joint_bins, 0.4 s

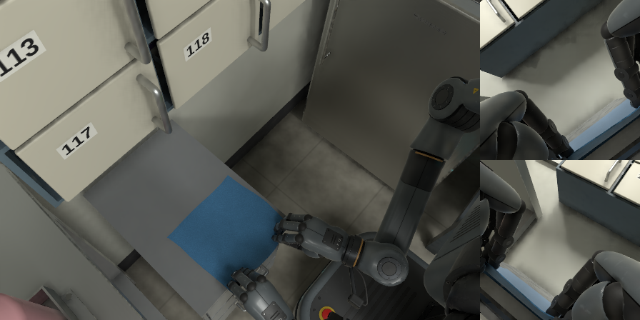R joints 34 13 -112 85 -58 -88 121, 343 139 636, 70 26 -67, 64 20 75, 0, tips 16 37 125, 24 52 125, 6 54 126, -13 48 121. L joints -52 16 -17 117 14 22 -9, 343 256 637, 74 -6 -67, -67 4 -74, 0, tips 16 -35 125, 24 -52 126, 6 -52 126, -13 -48 121. Torso joints 526. Camera 233 379 1516, 31 -32 -90, -73 -68 -1

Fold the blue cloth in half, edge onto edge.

135 146 146 172 172 150 104 0 128 128 128 128 128 128 128 128 128 128 128 128 123 110 137 169 120 36 133 0 128 128 128 128 128 128 128 128 128 128 128 128 128
